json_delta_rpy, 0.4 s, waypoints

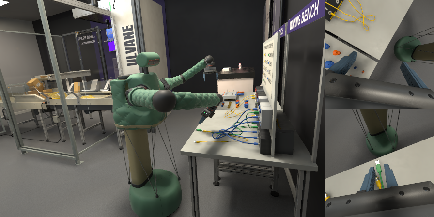R 541 -120 922, -57 9 -82, 16 99 0, 24. L 517 460 1164, 13 -40 -91, -95 -32 0, 110. Base. Camera 860 -1398 1374, -42 87 -24, 91 41 -10

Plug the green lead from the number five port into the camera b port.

{"right": {"position": {"x": -8.8, "y": -6.4, "z": -13.3}, "rotation": {"roll": 0.1, "pitch": 0.0, "yaw": 1.9}}, "left": {"position": {"x": 0.0, "y": -0.6, "z": 0.4}}}
